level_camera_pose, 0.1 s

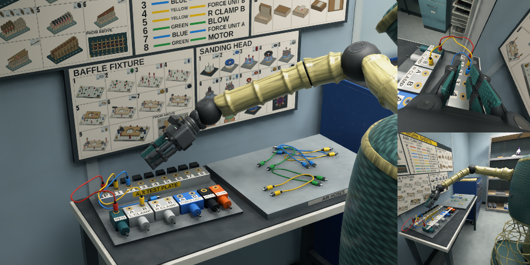R -162 793 1588, -78 52 -36, -42 0 91, 22. Base. Camera 931, -1 41 91, 100 2 0
R460698647422552464458500591022 B500500500

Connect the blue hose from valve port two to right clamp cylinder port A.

R459698644431565468458501591022
